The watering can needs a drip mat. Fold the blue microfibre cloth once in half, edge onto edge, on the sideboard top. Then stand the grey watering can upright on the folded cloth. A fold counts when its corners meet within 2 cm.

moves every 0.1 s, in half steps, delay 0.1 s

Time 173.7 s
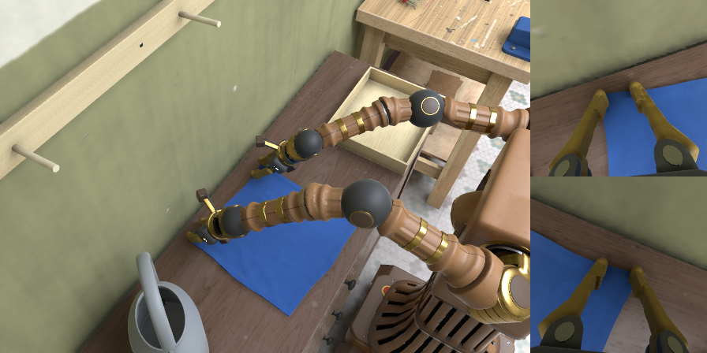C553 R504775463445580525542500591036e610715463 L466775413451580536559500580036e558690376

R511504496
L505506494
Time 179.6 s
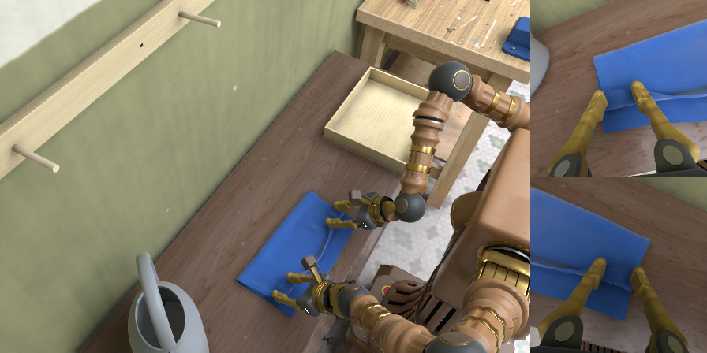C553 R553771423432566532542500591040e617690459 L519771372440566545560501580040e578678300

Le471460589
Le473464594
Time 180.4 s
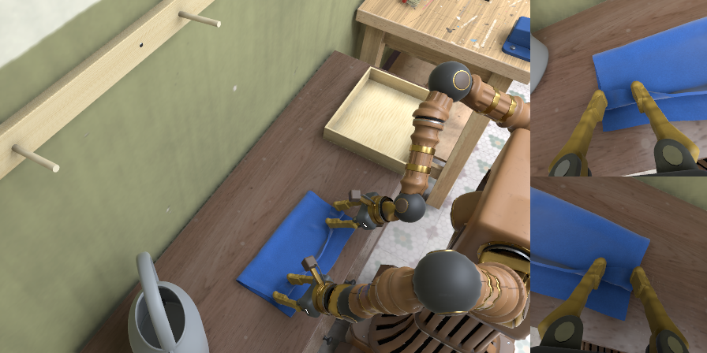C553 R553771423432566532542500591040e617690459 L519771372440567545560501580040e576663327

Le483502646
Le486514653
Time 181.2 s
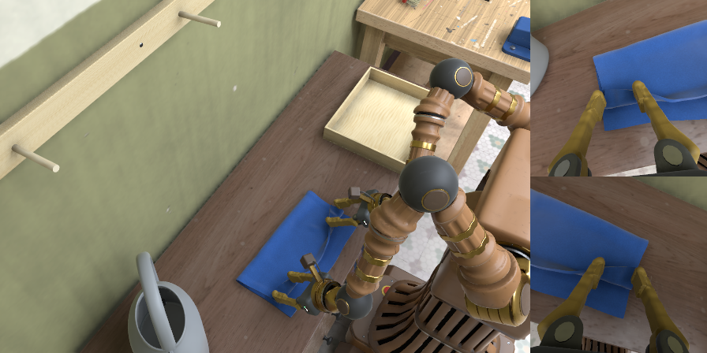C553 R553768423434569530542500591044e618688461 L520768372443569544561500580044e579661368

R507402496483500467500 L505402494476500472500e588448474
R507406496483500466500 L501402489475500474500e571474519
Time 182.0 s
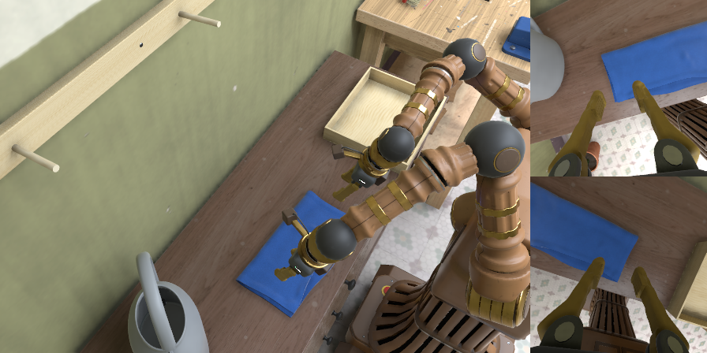C553 R555739422469594515543500590044e624681469 L521739371471593521561501580044e604654380

hold
R505498496
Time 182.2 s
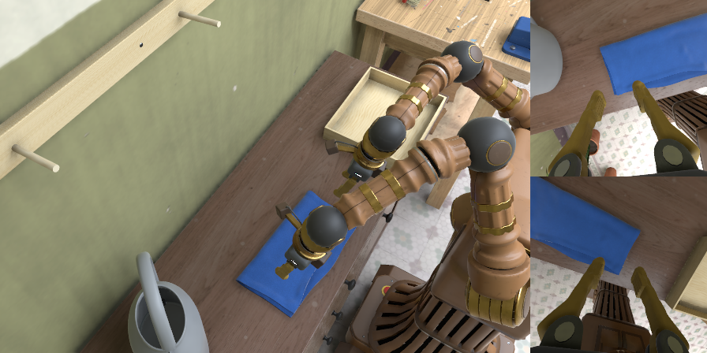C553 R555737422477597510543501590044e623683468 L521737371479597515560501580044e603657384

hold
hold
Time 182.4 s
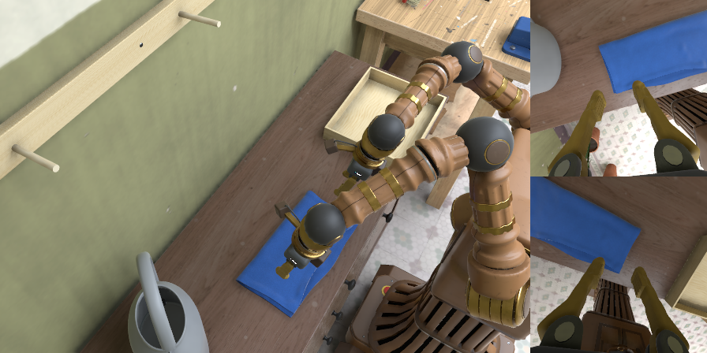C553 R555737422477597510543501590044e623683468 L521737371480597515561501580044e603657384

hold
hold
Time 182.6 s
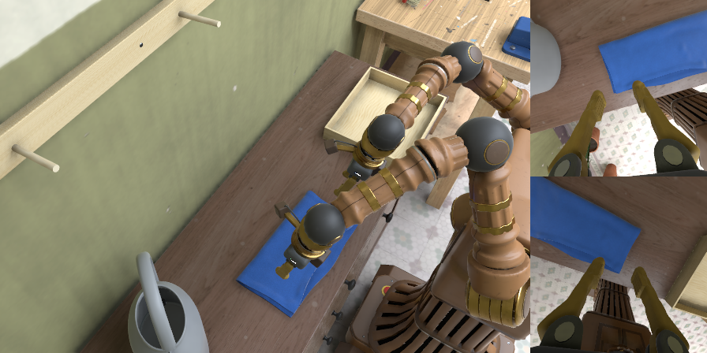C553 R555737422477597510543501590044e623683468 L521737371480597515561500580044e603657384

hold
R503500497
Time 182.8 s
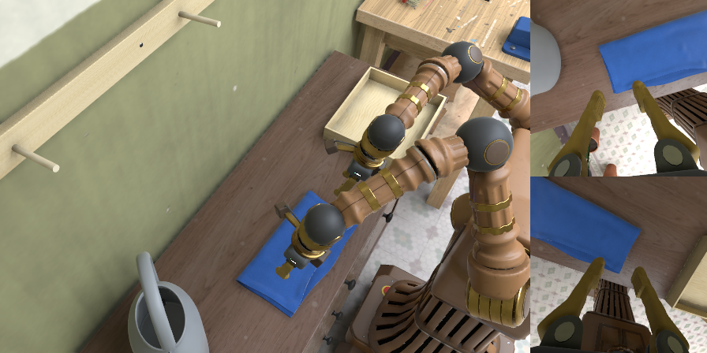C553 R555737422477597510543501590044e623683468 L521737371480597515561500580044e603657384

hold
hold
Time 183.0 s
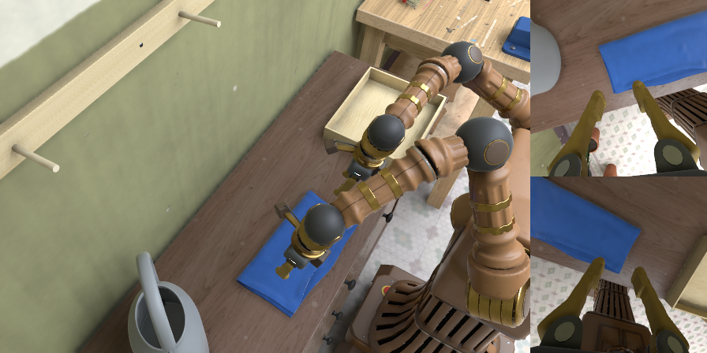C553 R555737422477597510543501590044e623683468 L521737371480597515561500579044e603657384

hold
R513486515500500500504 L488484481502506506504
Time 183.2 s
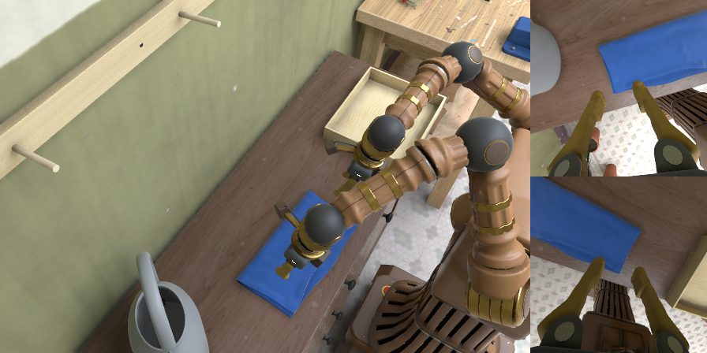C553 R555737421477597510543501590044e623683468 L521737371480597515561500579044e603657384

R525472532499500498511 L470466463502512512512e459496465
R538456553 L450446440504520518500
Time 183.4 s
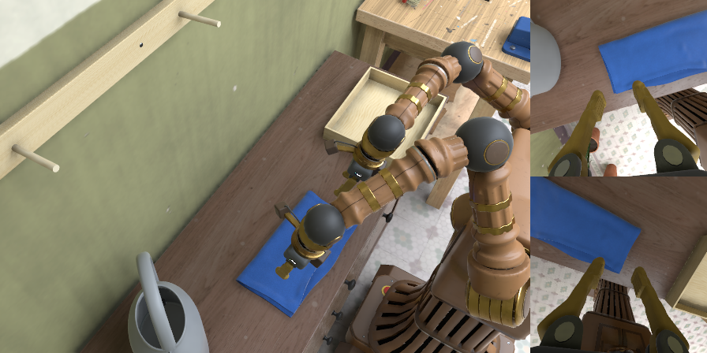C553 R555737422477597510543500590045e623683468 L521737370480597515561500579047e602657383

R546446567499500498507 L435434428505524523507
R553438575499500496500 L425430421507528527500
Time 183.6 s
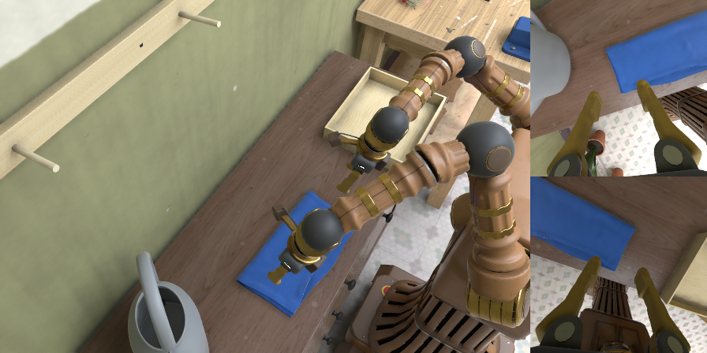C553 R558733426478597510543500590055e626681472 L517732366476595517565503576056e601654378

R556436579499500496505 L420428420507528529507e431506427
R552440572499500496500 L416428422507530529500
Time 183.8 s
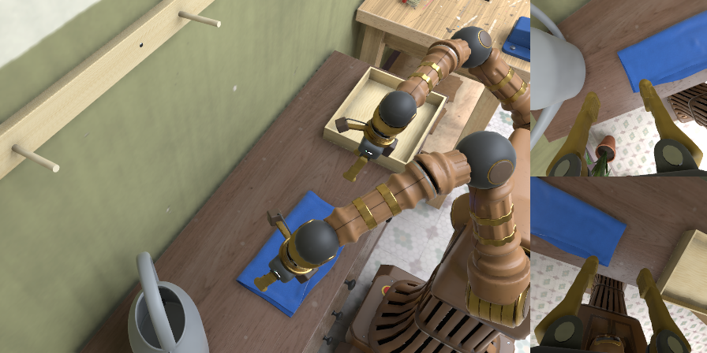C553 R562728433478597510543501590062e630679478 L510727360471593522571506570063e598652370

R545448563499500496500 L413428425507530529500
R535458550 L407432426507530529500
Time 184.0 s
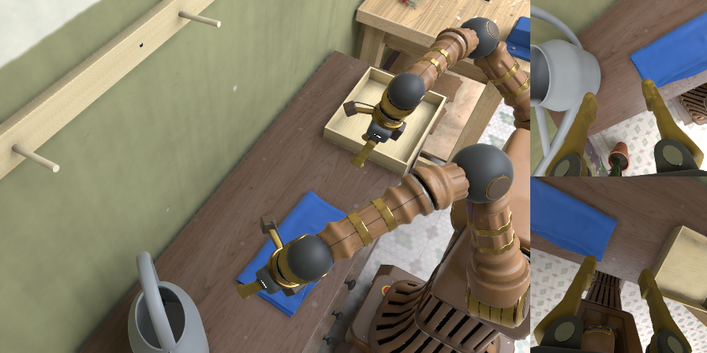C553 R566723439479597509543501590067e635677484 L503721353465590527576510564071e594652363

R528468535 L404434430507528529500
R517482520 L401436433507528529500
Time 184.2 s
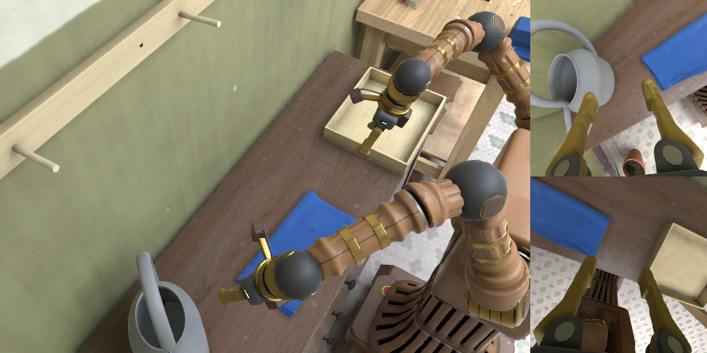C553 R569719444479597509543501590067e639676487 L495715347461586532581516557071e589653355

R509492508499500498503 L400438437507528529500e400568404
L407444444507528527500e398582409
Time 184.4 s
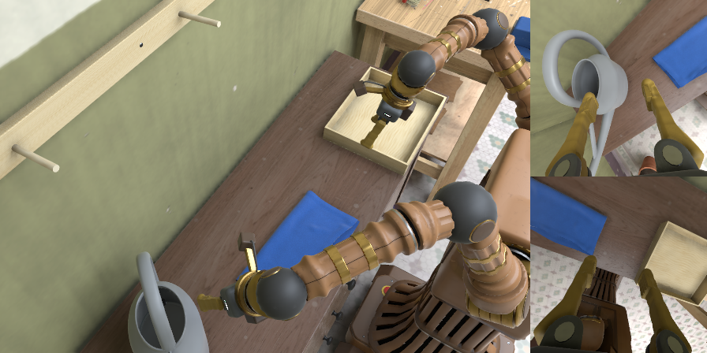C553 R571717447480598509543501590067e641675489 L486709341457582537584521550071e583656346

L415452451508524525500
L435462462507520521500
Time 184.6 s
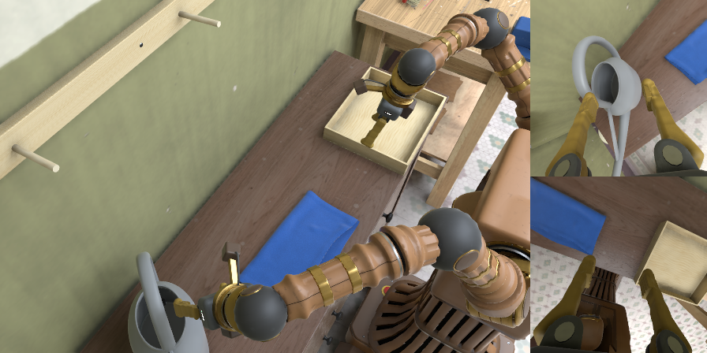C553 R571717447480598508543501590070e641675489 L477704336455578543586527543071e577661337

L454472473505514515500
L476482484503508510500
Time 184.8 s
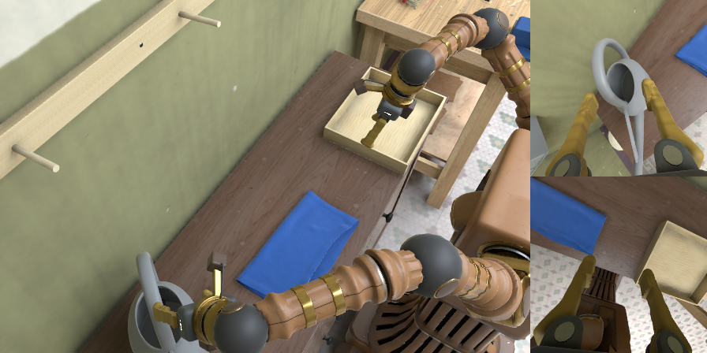C553 R571717447480598508543501590070e641675489 L470700332453575547587531538071e570667331

R504498499 L492490494502504506500
hold
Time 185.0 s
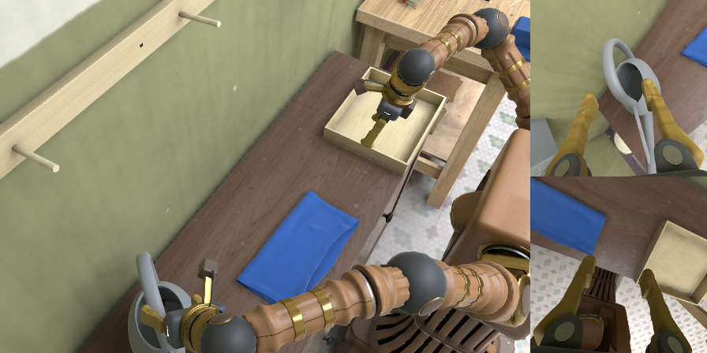C553 R571717447480598508543501590070e641675489 L467699330452573549587534535071e566672327

L507500502
hold
